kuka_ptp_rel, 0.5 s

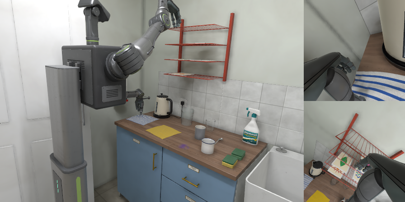R joints 121 7 36 14 -116 26, 711 35 1715, 0 0 -100, 100 0 0, 114, tips 18 -13 147, 25 124 148, 5 125 149, -15 125 145, -33 123 122. L joints 45 20 40 -9 -60 51, 831 464 903, -1 0 -100, -70 -71 1, 85, tips 18 -5 148, 25 -107 150, 5 -107 149, -15 -108 145, -33 -109 128. Torso joints 915. Camera -463 -955 1497, 69 68 -24, 70 -71 3

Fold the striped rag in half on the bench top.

R: PTP_REL {A1 0.03, A2 0.03, A3 -0.26, A4 0.01, A5 0.20, A6 -0.07}
L: PTP_REL {A1 -9.82, A2 -3.72, A3 25.37, A4 -1.47, A5 -13.74, A6 -3.31}
L: GRIP(85.2)
